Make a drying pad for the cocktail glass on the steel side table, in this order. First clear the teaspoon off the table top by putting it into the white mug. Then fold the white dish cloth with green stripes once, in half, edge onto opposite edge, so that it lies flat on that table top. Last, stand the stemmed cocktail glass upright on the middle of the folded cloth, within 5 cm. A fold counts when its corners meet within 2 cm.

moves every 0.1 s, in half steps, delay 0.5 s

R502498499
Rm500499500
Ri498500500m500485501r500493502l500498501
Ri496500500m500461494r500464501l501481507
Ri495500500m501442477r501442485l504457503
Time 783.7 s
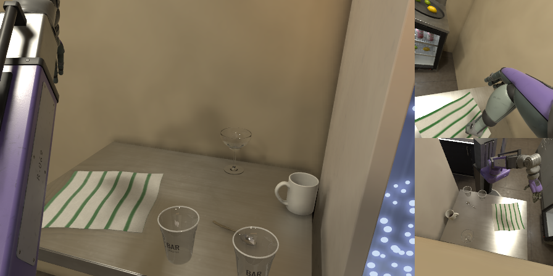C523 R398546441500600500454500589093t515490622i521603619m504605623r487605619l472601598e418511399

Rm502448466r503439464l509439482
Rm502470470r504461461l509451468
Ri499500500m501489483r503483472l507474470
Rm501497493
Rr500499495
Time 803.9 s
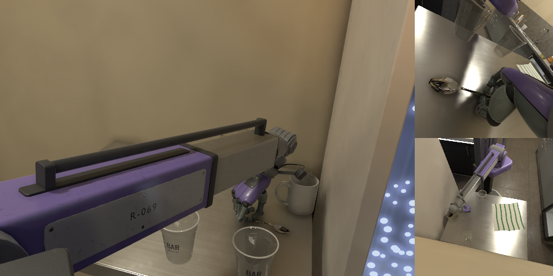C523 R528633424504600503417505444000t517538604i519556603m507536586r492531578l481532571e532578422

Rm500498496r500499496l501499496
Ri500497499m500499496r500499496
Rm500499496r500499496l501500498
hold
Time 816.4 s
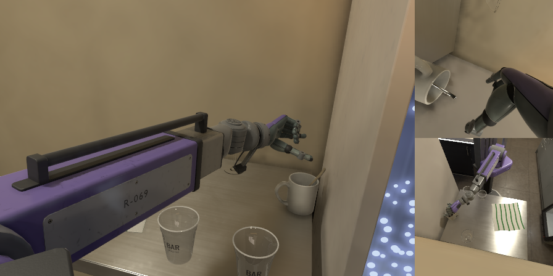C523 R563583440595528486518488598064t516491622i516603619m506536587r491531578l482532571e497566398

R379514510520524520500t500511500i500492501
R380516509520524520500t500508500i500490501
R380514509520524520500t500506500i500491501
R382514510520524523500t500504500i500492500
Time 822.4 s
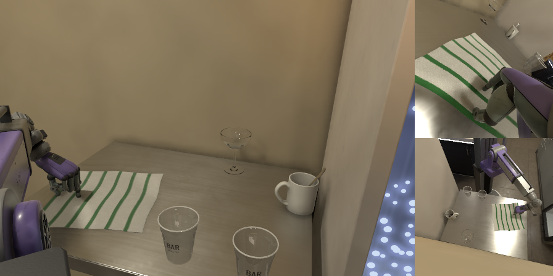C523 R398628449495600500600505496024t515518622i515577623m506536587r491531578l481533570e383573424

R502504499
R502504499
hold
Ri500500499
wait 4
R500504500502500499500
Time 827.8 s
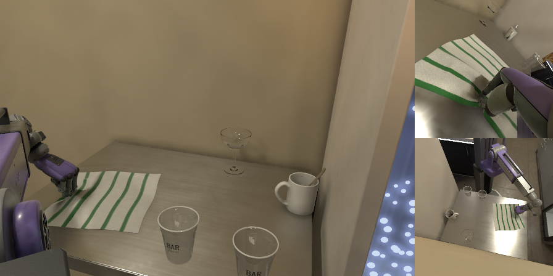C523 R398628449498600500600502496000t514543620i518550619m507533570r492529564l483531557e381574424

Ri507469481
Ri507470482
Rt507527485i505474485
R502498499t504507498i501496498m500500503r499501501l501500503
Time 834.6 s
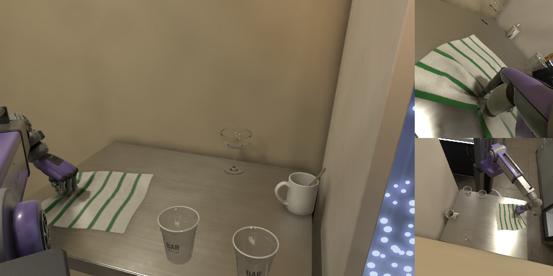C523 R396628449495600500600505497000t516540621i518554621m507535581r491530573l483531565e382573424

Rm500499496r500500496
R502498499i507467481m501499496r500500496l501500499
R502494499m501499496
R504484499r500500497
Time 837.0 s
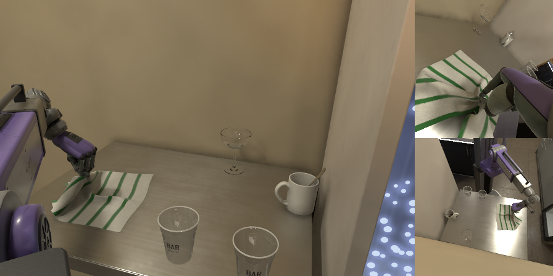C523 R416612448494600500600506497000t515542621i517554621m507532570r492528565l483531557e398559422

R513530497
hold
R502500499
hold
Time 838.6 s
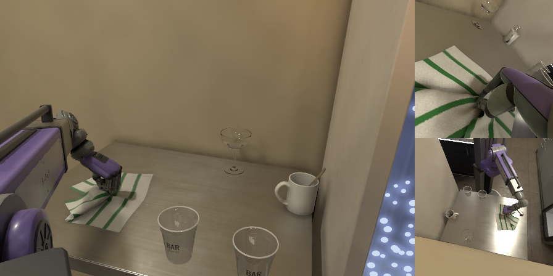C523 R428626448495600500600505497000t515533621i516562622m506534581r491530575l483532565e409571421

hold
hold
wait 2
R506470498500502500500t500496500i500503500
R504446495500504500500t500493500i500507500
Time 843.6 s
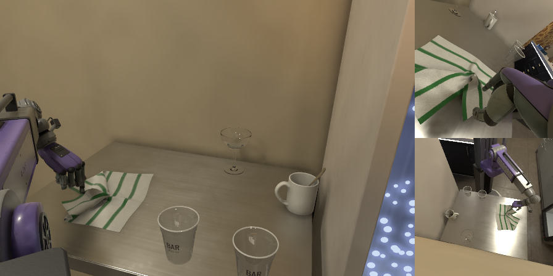C523 R406617439496600502595505470023t515518622i515577623m506536587r491532578l482532570e390564420

R493536498500510500500
R499522498
R502508499
hold
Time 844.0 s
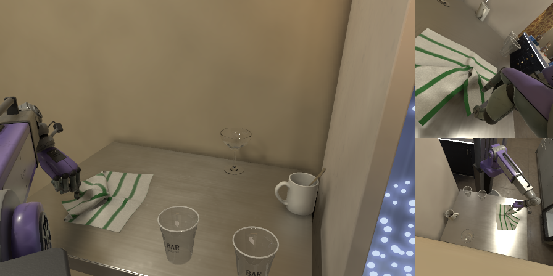C523 R403623438496600502588504453017t515522622i515573623m506536587r491532578l482532570e388569424

hold
R502500499
R502502499
R502504499
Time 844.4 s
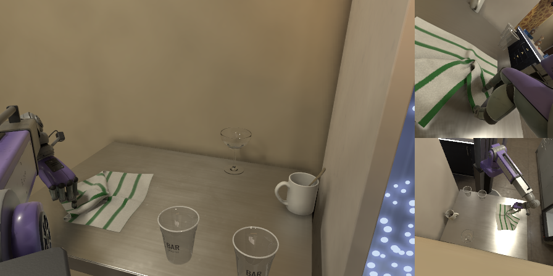C523 R402628438497600502586504449017t515522622i515573623m506536587r491532578l482532570e387573425

R502504499
R502506499
Ri500501499
hold
Ri500502499
R500504500
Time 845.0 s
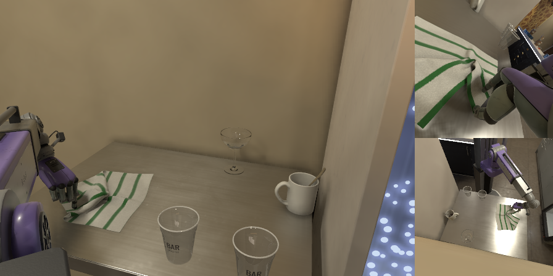C523 R402628438497600502586504449017t515522622i515572623m506536587r491532578l482532570e387573425

Rt500504499i500499500
Rt501511498i501491500m500499497r501499496l501499498
Rt502519495i502483498m500498496l501499496
Rt503527490i504471493m500498496r500499496
Rt503527487i505470489m500498496r500499496l501499496
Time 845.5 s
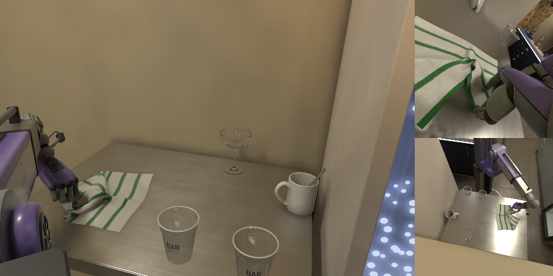C523 R402628438497600502586504449017t515522622i515573622m506536587r491532578l482532570e387573425

Rt502520490i504478490m500498496r500499496l501499496
R502498499t498488506i498515503m500502505r500501504l499501505
Rt498490506i498512503l499502507
Rt499494505i499507502
Rt499499502i499501501
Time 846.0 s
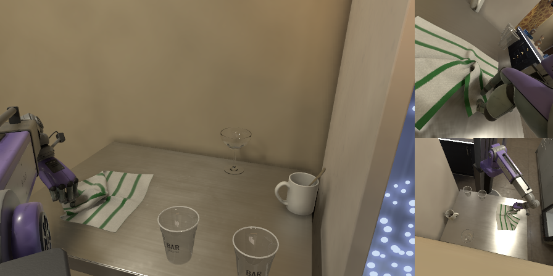C523 R402629438497600502586504449000t517543616i517553619m506534583r492531575l483531566e387574425

Ri500499500
Rt499500501i499505501r500500499
Rt500503501i500503501
Ri500504501
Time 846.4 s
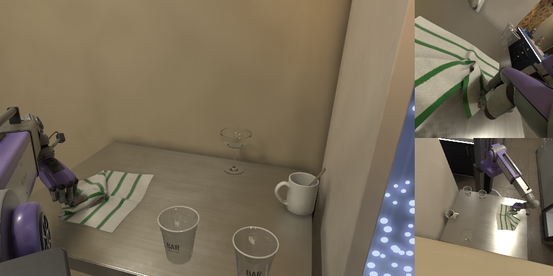C523 R402628438497600502586504449000t515537620i516560621m506536586r492531578l482532569e387573425

Rt500503500i500502500
Rt500504500i500498500
Ri500499500
Ri500501500
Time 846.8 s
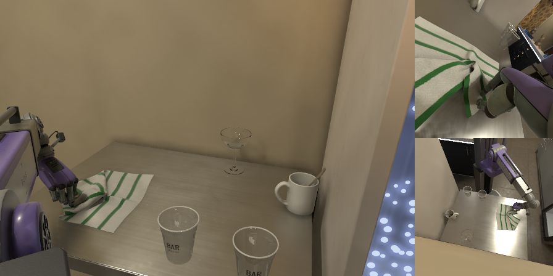C523 R402628438496600502586504449000t515538621i516561622m506536587r491532579l482532570e387573425

Rt500504500i500499500
Ri500496499
Rt499505499
Rt499506499i500496499
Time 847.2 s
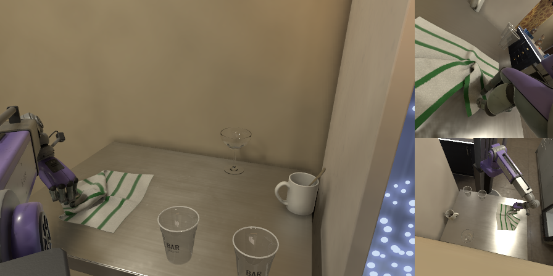C523 R402628438496600502586504449000t515540622i516562622m506537588r491532578l482532570e387573425

Ri500499500
Ri499505501
Rt500506499i500502501
Rt499507499i500498500
hold
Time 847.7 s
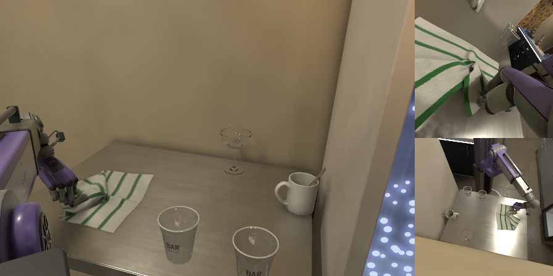C523 R402628438496600502586504449000t515541623i516557621m506538588r491532578l482532570e387573425

Ri501495499
Ri501496499
Ri501496499
Ri500496499
Ri500497499
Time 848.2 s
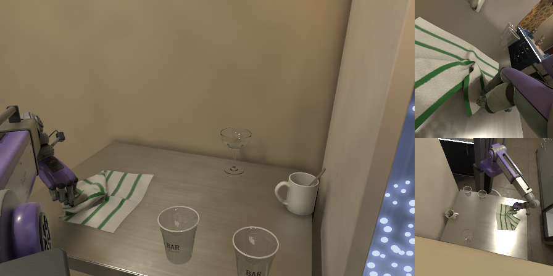C523 R402628438496600502586504449000t516541624i516558622m506538588r491532578l482532570e387573425

Ri500497499
Ri501496499
Rt500504498
Ri500497499
Rt500507497m500498498
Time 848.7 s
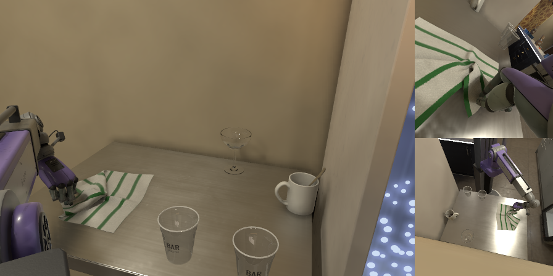C523 R402628438496600502586504449000t516541624i518553620m506538589r491532578l482532570e387573425

Rt502521491i503485494m500498496r500499497l501499498
Rt504533482i506474486m500498496r500499496l501499496
Rt505538476i507469481m500498496r500499496l502499496
Rt506539476m500498496r500499496l502499496
Rm500498496r500499496l501499496
Rt506539477m501498496r500499496l501499496
Rm501498496r500499496l501499496
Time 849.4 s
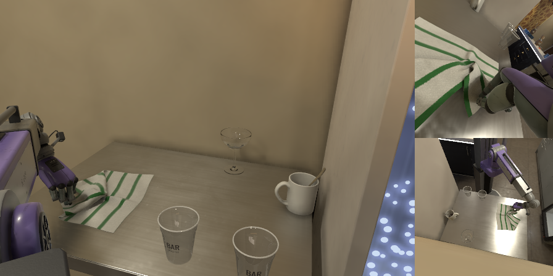C523 R402628438496600502586504449000t515541623i518549619m506538587r492531577l482532568e387573425

Rr500499496l501500497
Rm500498496r500499496l501500497
Rm500498496r500499496l500500498
Rm500498496r500499496l500500498
Rm500498496r500500496l500501499
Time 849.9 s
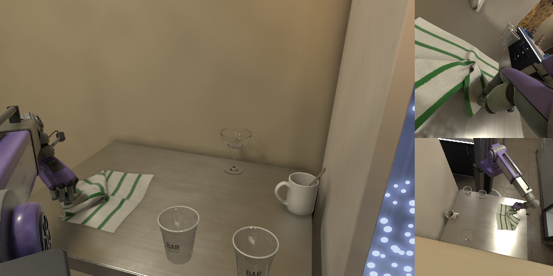C523 R402628438496600502586504449000t514542623i518548619m506538585r492530571l484530562e387573425

Rl500501499
Rm500498496r500500497
Rr500500497
Ri506471481m501498496
hold
Rm501498496
hold
Rm500499496
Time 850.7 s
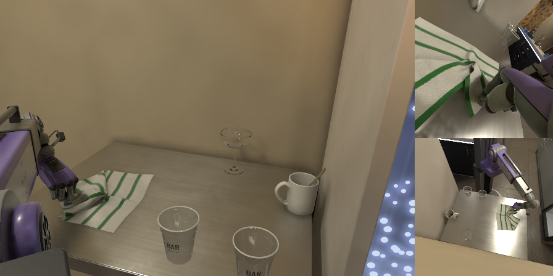C523 R402628438496600502586504449000t513543623i518548619m506539582r492528564l483531556e387573425

Rt508538477
Rm500499496
Rt508538477m500499496
hold
Rm500498497
hold
Ri506471481
Rm500498498
hold
Rm501498497
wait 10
R502498499
R500492500
R491486505498500497500
R485482509498500494500
R485488509
hold
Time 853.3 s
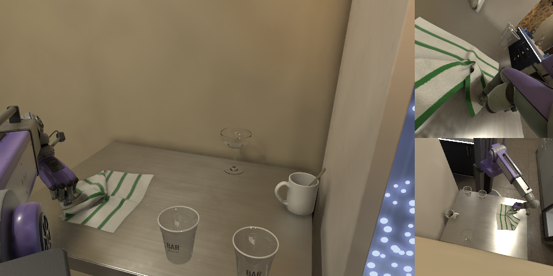C523 R402628438496600502586504449000t512544622i518548619m507538578r492528564l483531556e387573425

R500498500t503500500i499505502m500498499r499501500l501500502
Rt503499500i500505502m500497502r499501505l500500507
Rm500497504r499502508l500501510
Rt501503498i501501499m500499502r500501504l500500506
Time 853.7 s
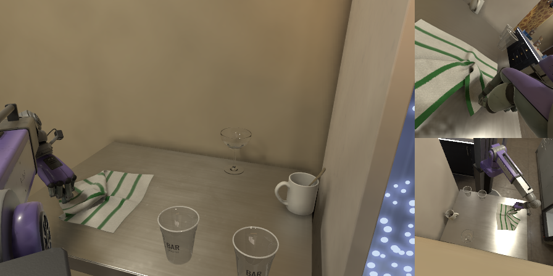C523 R400626439499600501586502449000t512544622i518548619m507538578r492528564l483531556e384572427

Rt500498499i500505501m500500502r500501503
Rt499488499i498515502m500501503r500501503l500500502
Rt499480500i497520503l500501503
Rt500482500i498517502m500501506r500501503
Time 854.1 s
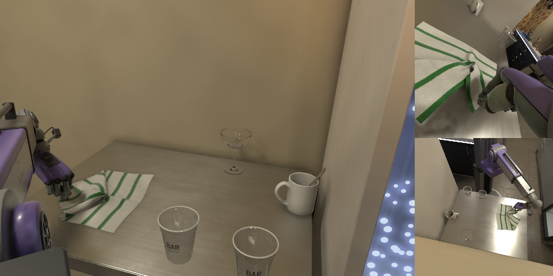C523 R399625439499600501586501449000t514540623i518552620m506536579r492529568l483531560e384572427

Rr500501503l500501502
Rt500496499i499503500l500501502
Rt501500500i499500500r500500502l500501504
hold
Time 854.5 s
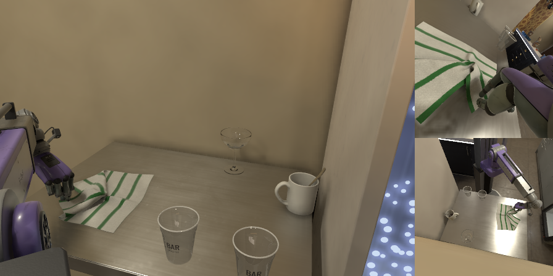C523 R399625439499600501586501449000t514534622i517562622m506536582r492531574l483531565e384572427

hold
hold
hold
R505502496
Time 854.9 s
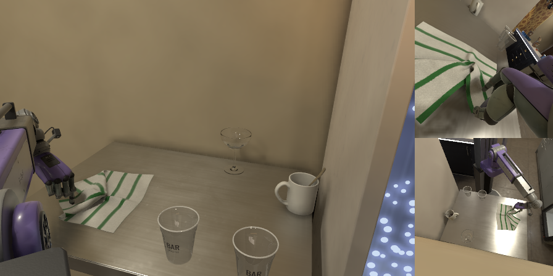C523 R399625439499600501586501449020t514520622i515574623m506537587r492532577l482532568e384572427

R508508494498500501500
R508512494
R505512496
R502508499
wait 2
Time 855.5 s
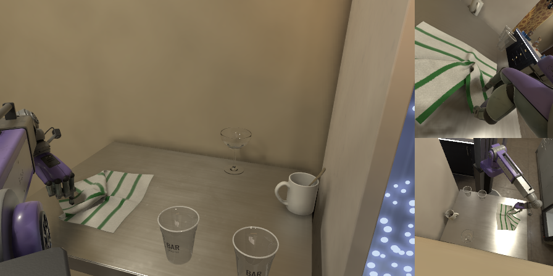C523 R400626439499600501586501449019t515521622i515574623m506537587r492532579l482532570e385572427

R502500499
Rt500500499
hold
hold
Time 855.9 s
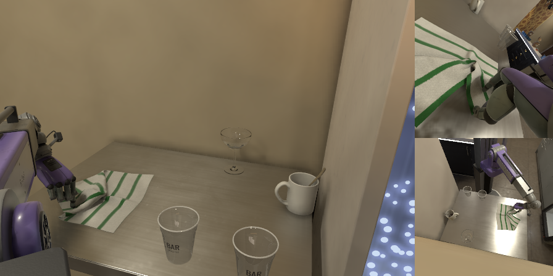C523 R400628439499600500586501449019t515521622i515574623m506537587r492532579l482532570e385574427

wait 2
R502502499
hold
R502504499
hold
Ri500500499
R500504500t500500501
hold
Rt500501500i500501500
Rt501508498i501493500m500499498r500499497l500500499
Rt501514497i501486499m500498496r500499496l501499496
Rt501515496i502485498m500498496
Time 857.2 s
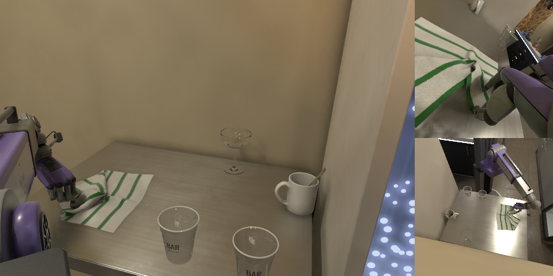C523 R400628439499600500586501449019t515521622i515574622m506537587r492532579l482532570e385574427

Rt500508498i501490499m500498496r500499496l502499496
Rt500501500i500498500m500498496r500499496l501499496
Rt499496502i499503501m500498496r500499496
Ri499504501m500499496r500499496l501500497
Ri499505501r500499496l500500498
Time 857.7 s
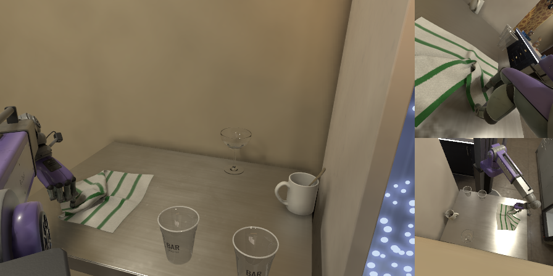C523 R400628438499600500586501449005t516531620i516566622m507535584r492531576l482532567e385574427

Rt500498501r500500497l500500501
Rt500498501m500501501r500501500l500500503
R502504499t500498501i500505501m500501503r500501502l500501504
Rt500498501m500501504r499501503l500501504
